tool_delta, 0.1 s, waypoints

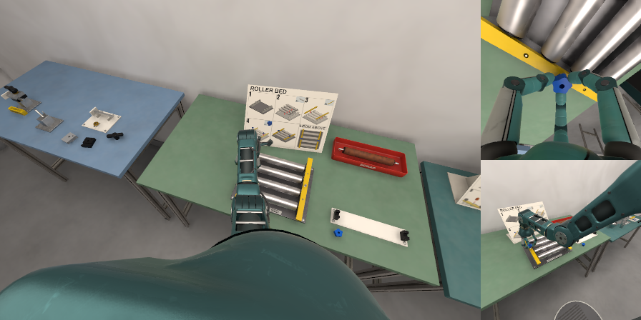R 36 772 491, -2 99 -11, -21 -11 -97, 25, tips 0 -20 151, 19 11 151, -18 10 150. Base. Camera 861, 0 83 56, 100 0 0

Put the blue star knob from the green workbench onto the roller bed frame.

R500499505500500509499t500533479i461475465m536478470 B500500500
